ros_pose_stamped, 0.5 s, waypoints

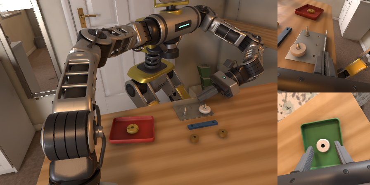R 446 -715 825, 20 -25 -95, -77 -63 0, 54. L 316 -165 802, -50 -74 -45, -83 56 0, 3. Base. Camera 612 -709 1189, -67 55 -51, 67 73 -9
right_pose: {position: {x: 0.4461, y: -0.7154, z: 0.8252}, orientation: {x: 0.892, y: -0.422, z: 0.147, w: 0.068}}
right_gripper: {position: 0.0538}
left_pose: {position: {x: 0.3161, y: -0.1646, z: 0.8020}, orientation: {x: 0.401, y: -0.751, z: 0.248, w: 0.462}}
left_gripper: {position: 0.0026}
base: {forward: 0.0000, left: 0.0000, turn_left: 0.000}

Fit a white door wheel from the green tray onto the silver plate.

right_pose: {position: {x: 0.4487, y: -0.7176, z: 0.8181}, orientation: {x: 0.892, y: -0.422, z: 0.148, w: 0.069}}
left_pose: {position: {x: 0.3161, y: -0.1645, z: 0.8021}, orientation: {x: 0.400, y: -0.751, z: 0.248, w: 0.462}}
left_gripper: {position: 0.0005}
